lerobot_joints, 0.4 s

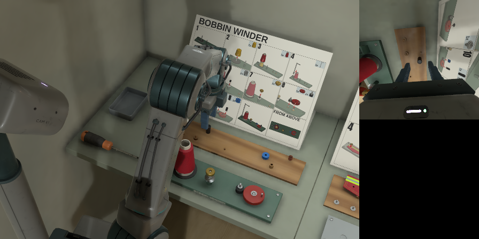R joints 22 18 20 107 -7 56 -80, 517 -43 68, 0 0 -100, 99 -15 0, 48. Torso joints 356. Base. Camera -419 -249 1046, 66 21 -72, 31 -95 1
{"j1.pos": 21.9, "j2.pos": 18.2, "j3.pos": 19.8, "j4.pos": 107.0, "j5.pos": -7.3, "j6.pos": 56.0, "j7.pos": -80.2, "grip.pos": 43, "t1.pos": 355.8, "forward.pos": 0.0, "left.pos": 0.0, "turn_left.pos": 0.0}

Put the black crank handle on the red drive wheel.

{"j1.pos": 21.3, "j2.pos": 20.6, "j3.pos": 19.2, "j4.pos": 109.0, "j5.pos": -8.4, "j6.pos": 51.8, "j7.pos": -78.9, "grip.pos": 25, "t1.pos": 355.8, "forward.pos": 0.1, "left.pos": 0.0, "turn_left.pos": 0.0}
